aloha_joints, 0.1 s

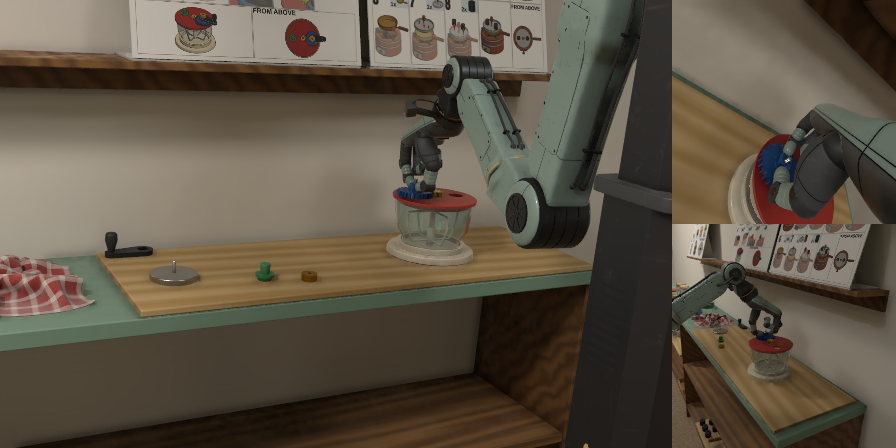R joints 8 7 118 0 -87 -2, 591 -55 959, 1 -2 -100, 99 -11 1, 10, tips 22 35 129, 24 75 131, 8 54 76, -13 52 68. Torso joints 711. Camera -775 794 1303, 86 -43 -25, -43 -90 7
[0.144, 0.119, 2.055, 0.002, -1.518, -0.036, 0.09, 0.022, 0.035, 0.129, 0.024, 0.075, 0.131, 0.008, 0.054, 0.076, -0.013, 0.052, 0.068, 0.711]

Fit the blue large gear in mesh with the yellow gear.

[0.144, 0.114, 2.049, 0.002, -1.506, -0.036, 0.00, 0.022, 0.041, 0.126, 0.025, 0.068, 0.128, 0.008, 0.054, 0.076, -0.013, 0.051, 0.068, 0.711]
